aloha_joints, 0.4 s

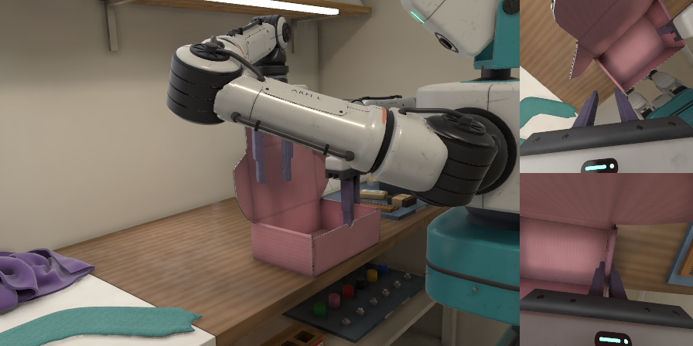R joints 92 35 -88 110 93 -93 78, 406 -119 35, -1 -2 -100, -3 -100 2, 9. L joints 113 37 -84 102 112 -104 35, 410 147 198, 0 0 -100, -56 -83 0, 39. Torso joints 308. Base. Camera -168 806 380, 67 -72 -20, -74 -67 -4
[1.967, 0.640, -1.475, 1.781, 1.962, -1.822, 0.607, 0.31, 1.600, 0.603, -1.537, 1.928, 1.616, -1.627, 1.354, 0.07, 0.308, 0.000, 0.000, 0.000]

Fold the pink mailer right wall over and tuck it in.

[2.067, 0.633, -1.579, 1.617, 1.990, -1.834, 0.166, 0.31, 1.601, 0.579, -1.539, 1.854, 1.611, -1.632, 1.307, 0.06, 0.307, 0.000, 0.000, 0.000]
